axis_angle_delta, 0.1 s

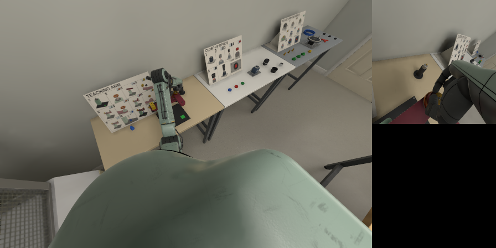R 646 -315 189, 0 0 -100, 43 -90 0, 0, tips 25 43 126, 25 72 131, 8 54 76, -14 52 68. Base. Head -34 60. Camera 87 -37 829, 41 -28 -87, -56 -83 0

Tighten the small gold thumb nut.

position: -0.4 -0.1 0.1; rotation: 0.09 -0.31 -0.95 0.1; gripper: 0.0; thumb: -0.2 0.2 0.0; index: 0.1 -0.5 -0.2; middle: 0.0 0.0 0.0; ring: 0.0 0.0 0.0
head: 0.1 0.0
